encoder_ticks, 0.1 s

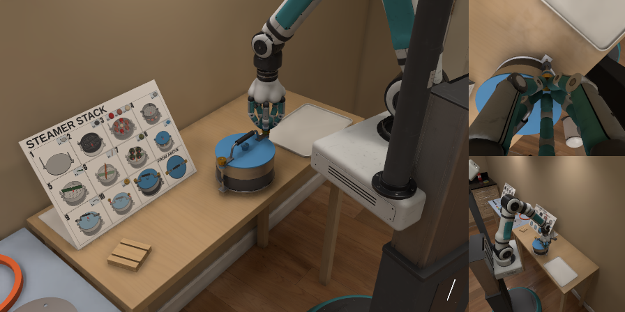R joints -21 15 128 0 36 -156, 438 142 1019, 0 0 -100, -100 5 0, 12, tips 0 -14 147, 13 -4 146, 8 11 147, -8 11 146, -13 -5 147. Torso joints 774. Base. Camera -522 874 1763, 68 -44 -58, -55 -83 -2
1814,2218,3509,2046,2462,268,12,0,-14,147,13,-4,146,8,11,147,-8,11,146,-13,-5,147,774,0,0,2048

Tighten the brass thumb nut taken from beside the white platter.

1815,2229,3507,2049,2455,194,12,0,-14,146,13,-5,147,8,11,146,-8,11,146,-13,-5,147,774,0,0,2048
